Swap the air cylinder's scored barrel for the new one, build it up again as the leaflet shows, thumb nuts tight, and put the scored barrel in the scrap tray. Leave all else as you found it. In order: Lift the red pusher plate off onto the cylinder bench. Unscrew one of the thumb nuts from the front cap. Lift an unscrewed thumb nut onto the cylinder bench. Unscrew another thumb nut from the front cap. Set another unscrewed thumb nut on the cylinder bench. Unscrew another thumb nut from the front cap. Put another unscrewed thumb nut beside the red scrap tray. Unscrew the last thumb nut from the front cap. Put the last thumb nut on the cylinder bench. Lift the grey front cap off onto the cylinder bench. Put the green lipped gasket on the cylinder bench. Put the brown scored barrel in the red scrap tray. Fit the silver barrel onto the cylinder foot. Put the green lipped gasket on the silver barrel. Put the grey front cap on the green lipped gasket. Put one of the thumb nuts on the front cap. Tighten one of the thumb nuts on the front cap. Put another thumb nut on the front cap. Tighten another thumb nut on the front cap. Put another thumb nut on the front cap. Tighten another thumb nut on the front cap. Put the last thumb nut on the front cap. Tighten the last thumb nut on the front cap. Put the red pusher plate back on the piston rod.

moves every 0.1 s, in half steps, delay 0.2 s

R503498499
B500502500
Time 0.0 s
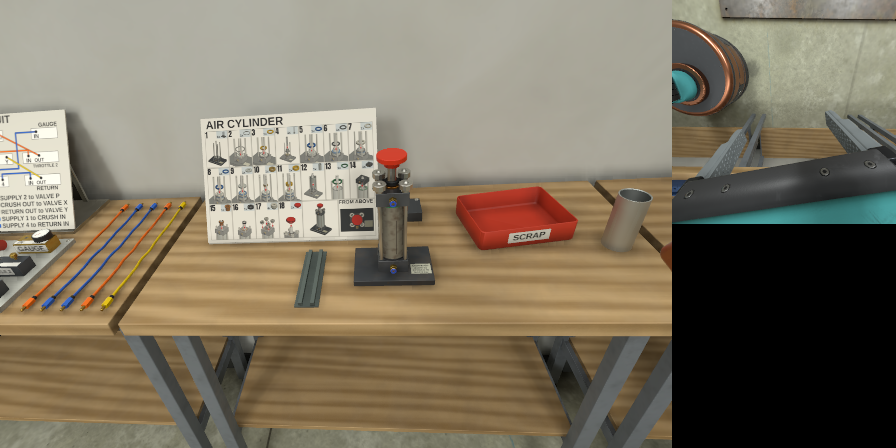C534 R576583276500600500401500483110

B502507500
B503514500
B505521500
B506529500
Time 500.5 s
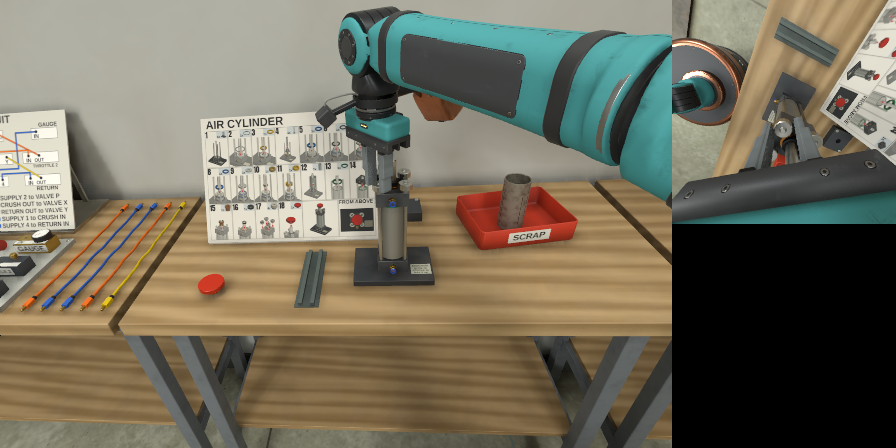C534 R511583398500600499431501573029

R502498497502402501500
R501498498500438500500
R503498499500470500500
hold
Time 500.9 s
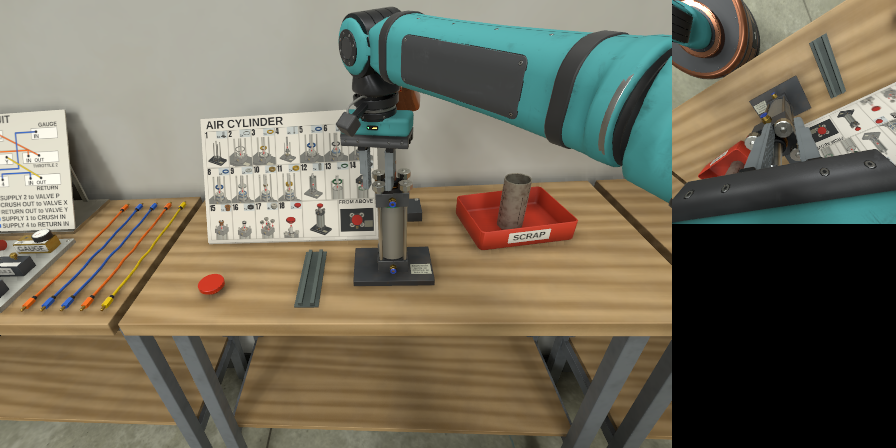C534 R511583398500600500403500525029

R503498499502498501472
hold
hold
R499496497
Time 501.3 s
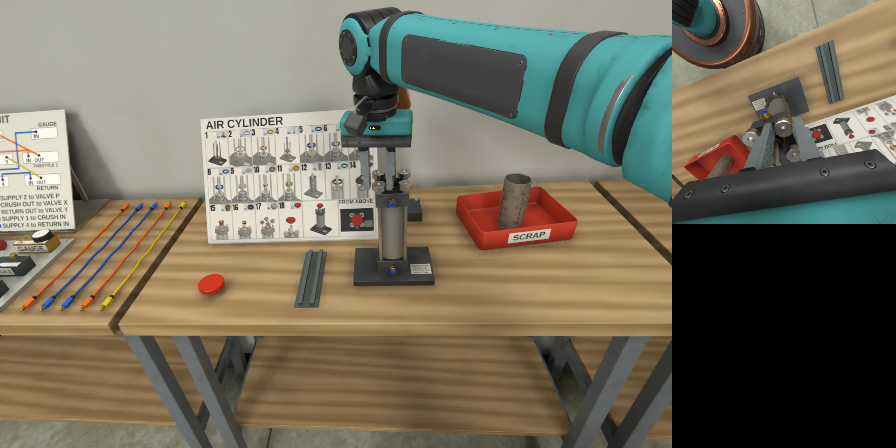C534 R512583398500600500402500521024

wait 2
R499496497500536500500
R499496497500574500500
R499496497500602500500
R498496499500614500500
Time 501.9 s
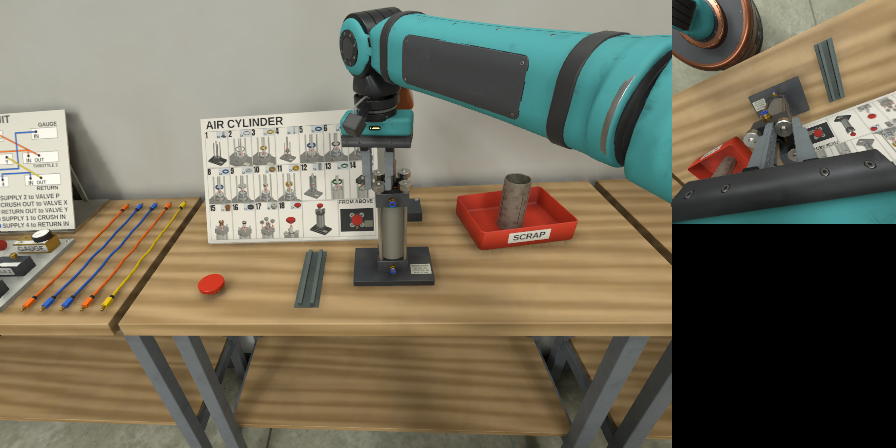C534 R512583398500600500406500535023

R498496499499616502500
R498496499499618502500
R497496501500618500500
R499496502500614500500
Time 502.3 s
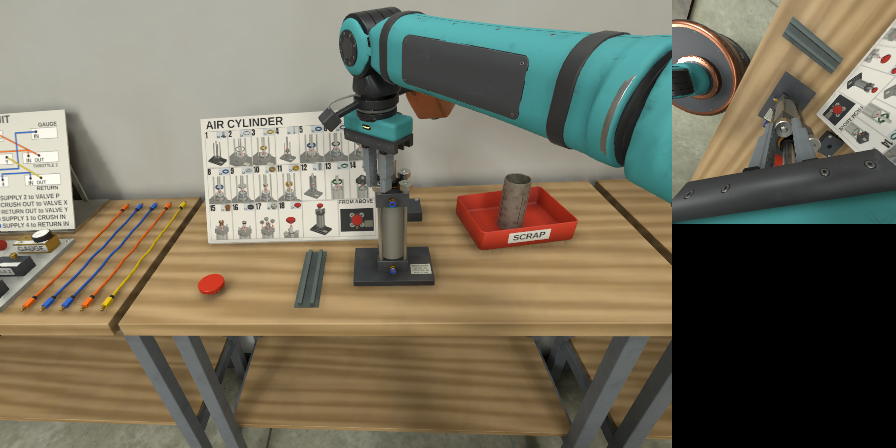C534 R512583398500600500445500583022

R499496502500584500500
R499496502500550500500
hold
hold
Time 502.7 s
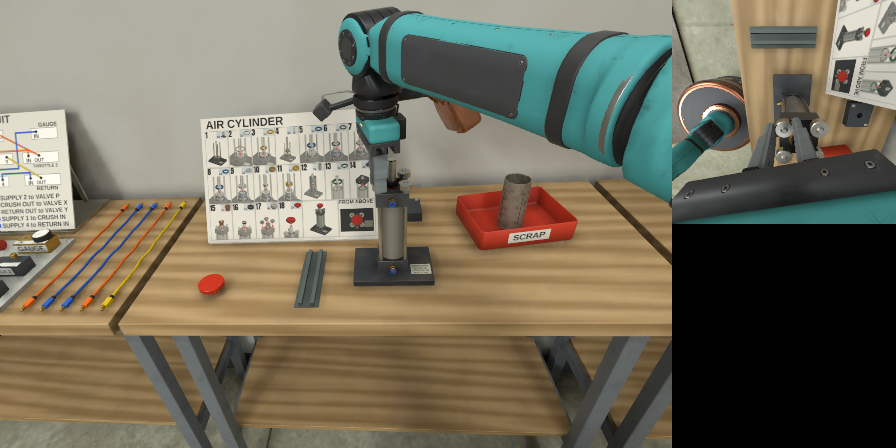C534 R511583398500600500490500600023

R500498500502506501500
hold
hold
R502498501502504501510
R502498501502504501505
